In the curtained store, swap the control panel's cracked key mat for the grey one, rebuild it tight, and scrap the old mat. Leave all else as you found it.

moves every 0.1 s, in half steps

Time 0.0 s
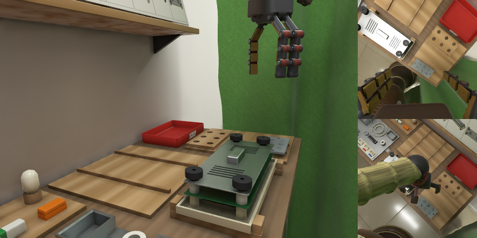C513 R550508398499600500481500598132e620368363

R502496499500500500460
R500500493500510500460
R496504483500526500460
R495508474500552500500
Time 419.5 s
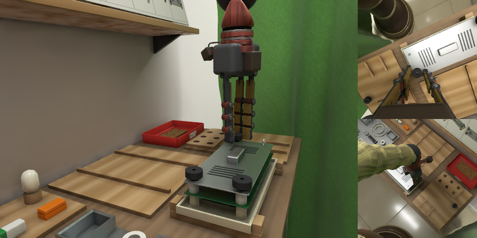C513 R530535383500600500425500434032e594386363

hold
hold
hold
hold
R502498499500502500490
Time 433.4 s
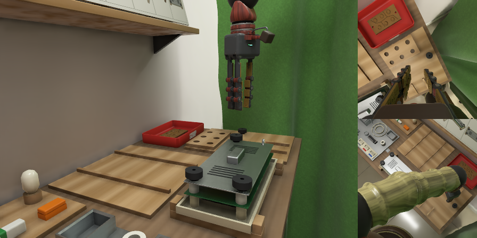C513 R543527431499600499577501564038e604385384

R526538588502436499500
R519558562502448499500
R513566535503458501500
R506554513503472501500
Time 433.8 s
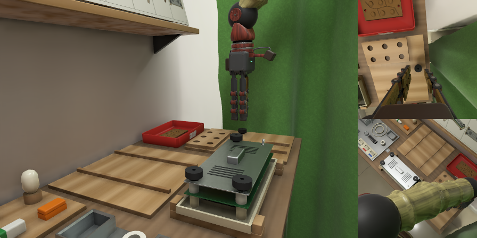C513 R547539443500600499550501587038e601393394

R504534502503484501500
R502514499
R502504496501498502500
hold
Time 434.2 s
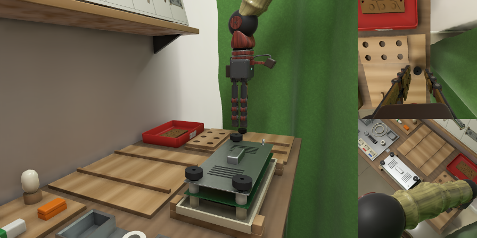C513 R547543443500600500546500589038e599396396

hold
R505508497
R508520497500502500500
R508528497
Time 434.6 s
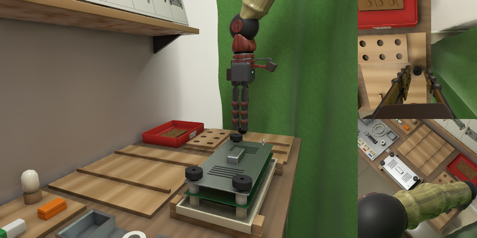C513 R547546443500600500546500589038e599397397

R503524498
R502514496
hold
R502496499
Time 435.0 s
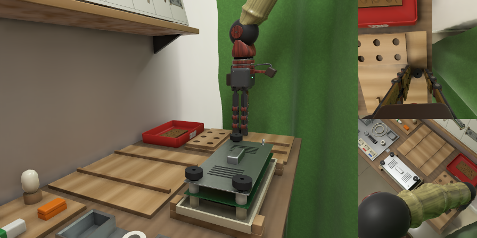C513 R547549443500600500547500589038e598400398

hold
R503496498500500500480
R502496499
hold
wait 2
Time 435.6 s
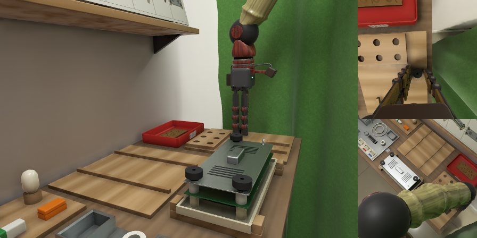C513 R547549443500600500546500589033e598400398

hold
hold
hold
hold
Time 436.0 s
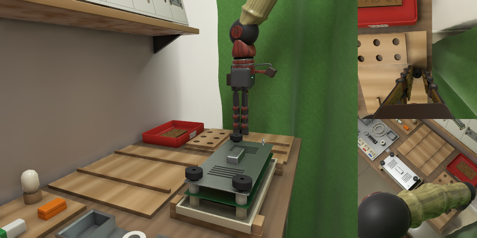C513 R547549443500600500546500589024e598400398

hold
R503494498
R503482498
R502466499500498500500
R501442497500492500500
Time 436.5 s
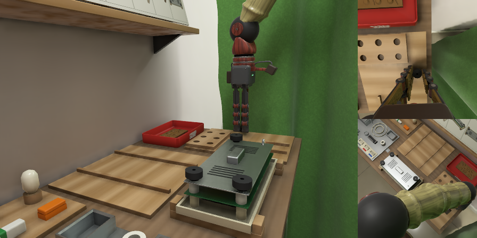C513 R547546443500600500546500589024e599398397

R502426492500480500500
R500418478500454500500
R500424460500426500500
R497442440500406500500
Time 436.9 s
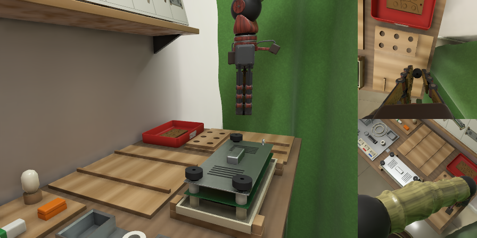C513 R547531439500600501517500599024e604388390

R495460427499398498500
R495480420499394498500
R496492417497392499500
R497498414497392499500
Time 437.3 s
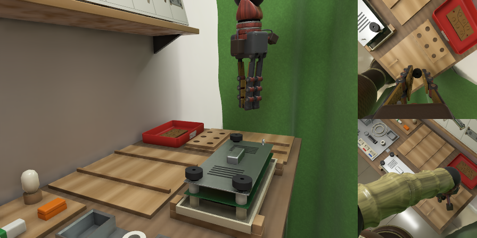C513 R546527423500600501446499584024e606383380

R497496414498392501500
R494496413498392501500
R496496412497392499500
R497498414497392499500
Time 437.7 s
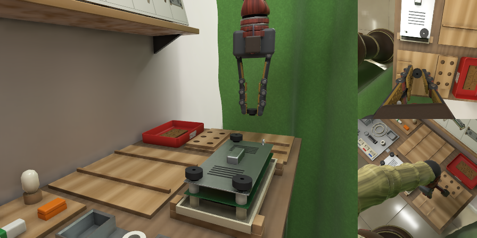C513 R544527406500600501403500522024e606380371

R495498415497392499500
R497498414498392501500
R495496415498394501500
R497502418497398499500
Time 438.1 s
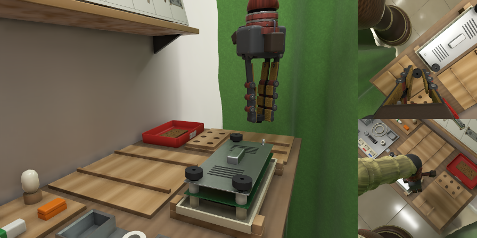C513 R543527388500600501414501449024e607378363

R497508426497406499500
R500516448497430499500
R500516471497456502500
R501508490497480502500
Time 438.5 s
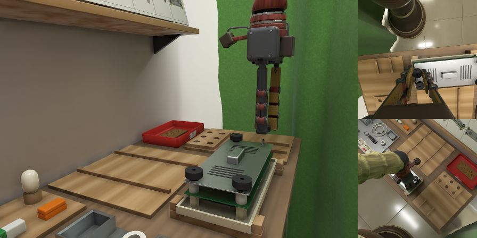C513 R542530377500600501451501413024e605379359

R502500499498494501500
hold
hold
hold
R501500497
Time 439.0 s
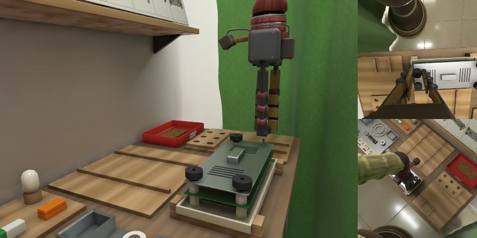C513 R542530377500600500453500412024e605379359

R501502497
R503504498
R502504499
R502504499
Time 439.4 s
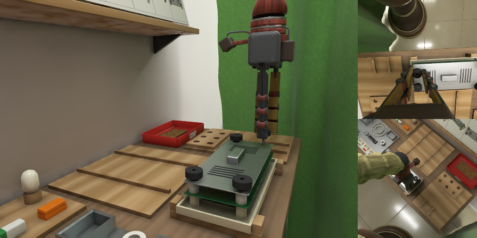C513 R542532376500600500453500412024e604379359

R502502499
R502502499
R503502501
R503502501
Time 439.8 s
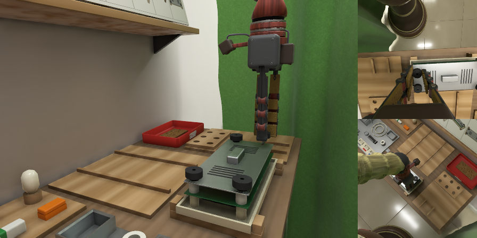C513 R542533376500600500453500412024e603380359

R503504498
R502504499
R502504499
R502504499
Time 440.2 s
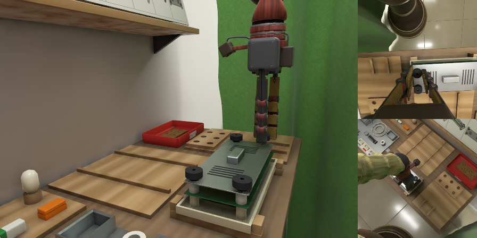C513 R542534376500600500453500412024e602381360

R503504498
hold
hold
hold
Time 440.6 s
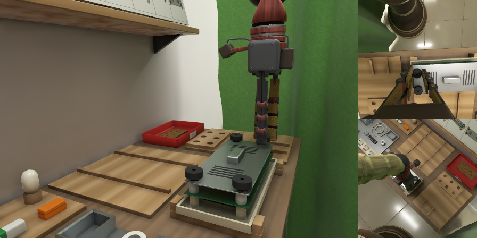C513 R542535377500600500453500412024e602381360

R503502498500508500500
R503502498500550500500
R503502498502596499500
R503502498502622499500
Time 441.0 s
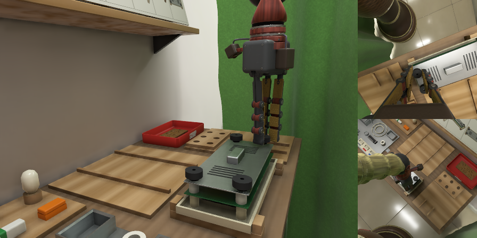C513 R542535376500600500420500440024e602381360

R503502498502626499500
R503502498500628500500
R503500498500628500500
R503500498502628499500
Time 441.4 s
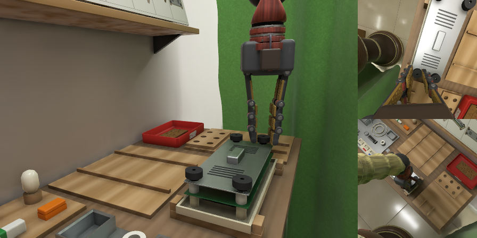C513 R542535377500600500403500525024e602381360

R503500498502628499500
R503500498500628500500
R503500498501628502500
R503500498503628501500
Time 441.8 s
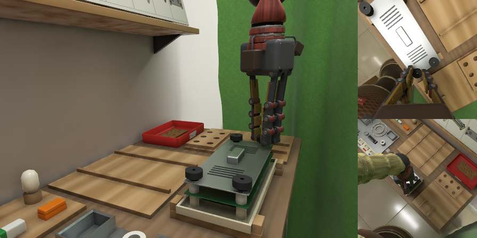C513 R542535377500600500459500591024e602381360

R505500497502628499500
R505500497500628500500
R504500495501628502500
R504500495503628501500
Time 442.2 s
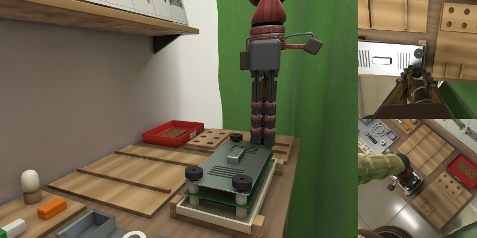C513 R542535377500600500546500589024e602381360

R504500495502628499500
R502500496500628500500
R502500496500622500500
R502500496500596500500
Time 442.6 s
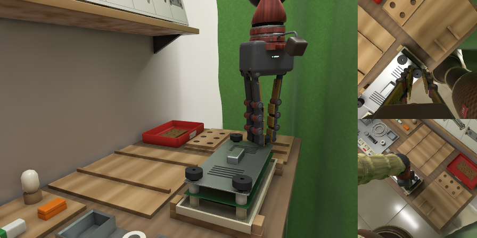C513 R542535377500600500597500523024e602381360

R502500496500564500500
R502500496500548500500
R502500496500544500500
R502500496500542500500
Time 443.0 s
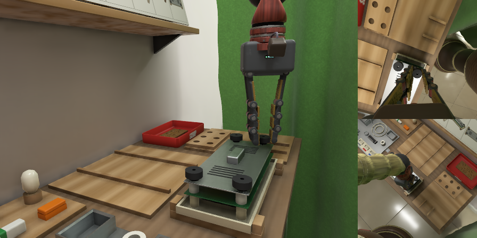C513 R542535377500600500599500489024e602381360

R502500496500548500500
R502500496502576499500
R502500496502602499500
R502500496500590500500
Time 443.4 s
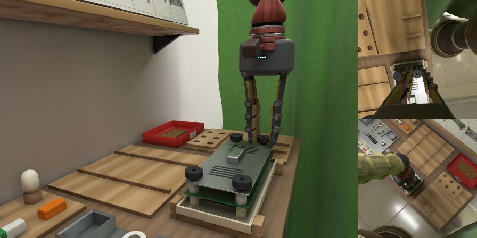C513 R542535377501600500578500438024e601381360

R502500496501564502500
R502500496501546502500
R501500497500544500500
R501500497500544500500
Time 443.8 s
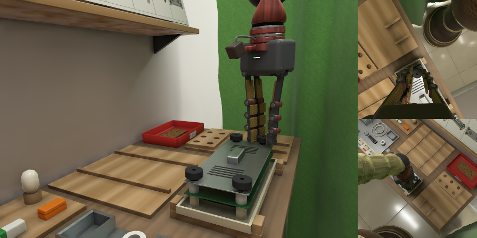C513 R542535377501600500553500415024e601381360

R501500497501548502500
R501500497501576502500
R501500497501598502500
R501500497501574502500
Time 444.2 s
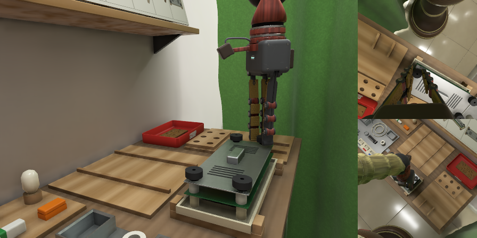C513 R542535377500600500502500400024e601381360

hold
R501500497500506500500
hold
hold
R502496499
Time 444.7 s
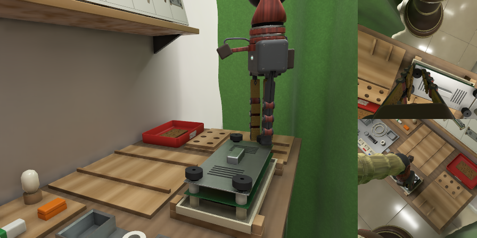C513 R542535377500600500496500400024e601381360

hold
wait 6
R502496499500500500515
R502498499500500500509
R502500499501496502500
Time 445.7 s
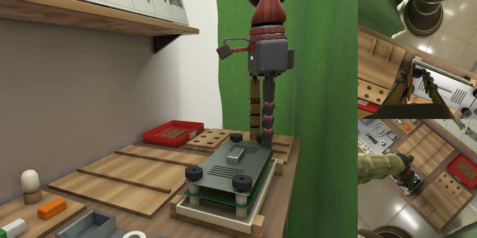C513 R542535377501600500496500400024e601381360

R502500499501488502500
R502498499500472500500
R503498498499434498500
R503496498498396501500
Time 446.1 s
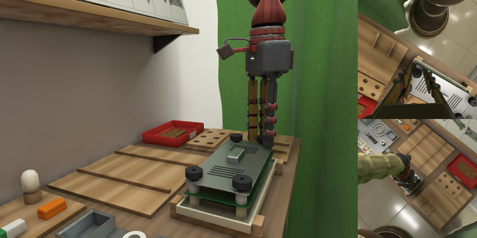C513 R542535376500600500511500401033e601382360

R502498499498378501500
R503496501498374501500
R502498499500374500500
R502496499500374500500
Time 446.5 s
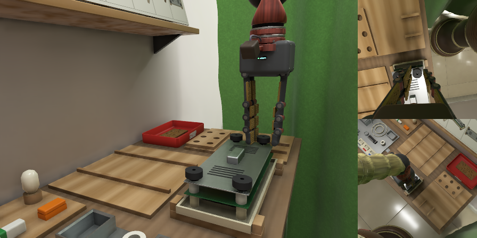C513 R542535376500600500588500452033e602381360

R502498499499374498500
R503498501499374498500
R503498501498372501500
R502496499498372501500
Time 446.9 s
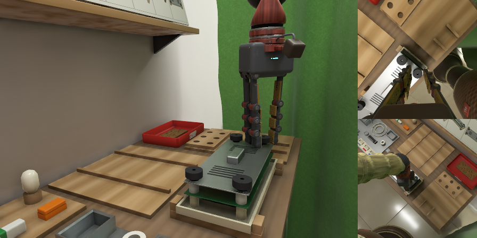C513 R542536377500600500592500539033e601382360

R502496499498374501500
R502496499500374500500
R502496499500374500500
R502496499500374500500
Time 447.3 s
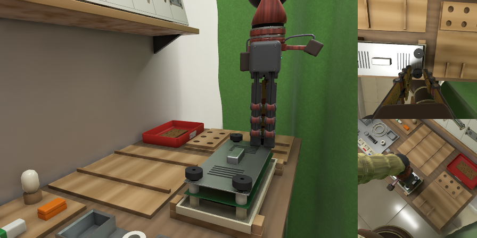C513 R542535376500600500527500596033e601381360

R502498499499374498500
R503498501499372498500
R502498499498372501500
R502496499498374501500
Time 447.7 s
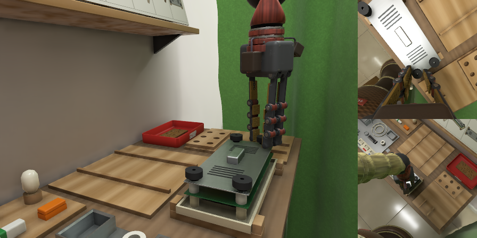C513 R542536377500600500441500581033e601382360

R503496498498374501500
R502496499500374500500
R503496501500374500500
R502496499500374500500
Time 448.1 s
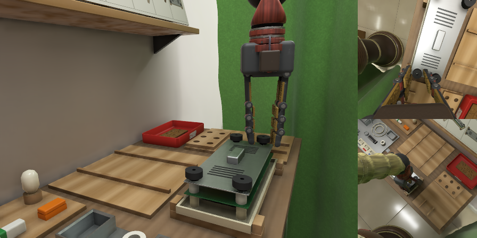C513 R542535377500600500400500504033e601381360

R502496499498374501500
R502498499498382501500
R503498501500422500500
R502498499500468500500
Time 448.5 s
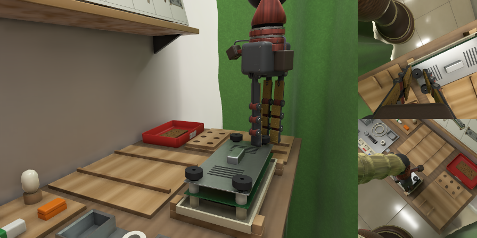C513 R542536377500600500425500434033e601381360

R502496499
hold
R503496498500502500489
hold
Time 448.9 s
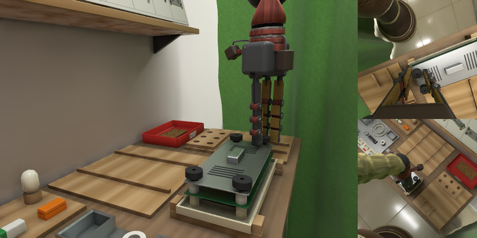C513 R542535377500600500427500432033e601381360

R502496499500504500500
R502496499500512500500
R502496499500528500500
R502498499501566502500
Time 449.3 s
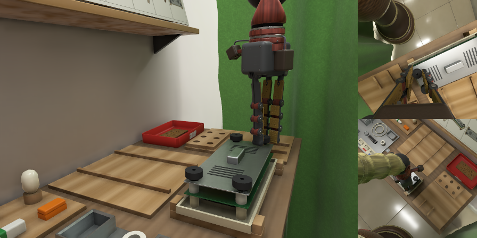C513 R542535376500600500421500439024e601381360

R502498499501604502500
R502498499502622499500
R502496499502626499500
R502496499500626500500
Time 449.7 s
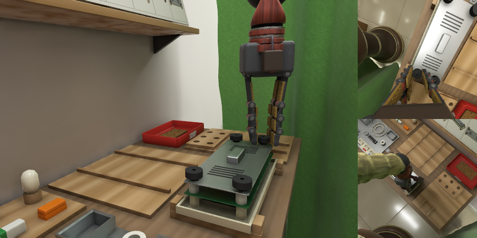C513 R542535377501600500401500514024e601382360

R502496499501628502500
R502496499501628502500
R502496499502626499500
R503496498500626500500
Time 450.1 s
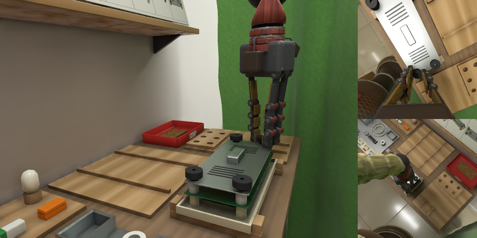C513 R542535377500600500440500580024e601382360

R503496498501626502500
R503496498503628501500
R503496498502622499500
R502496496500594500500
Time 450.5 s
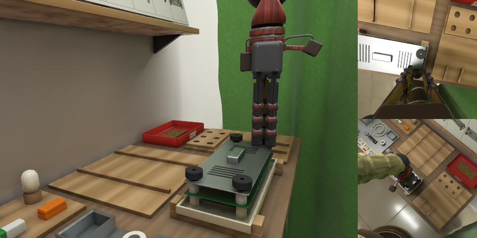C513 R542536377500600500535499594024e601381360

R502496496500562500500
R501496497500546500500
R501496497500542500500
R501496497501542502500
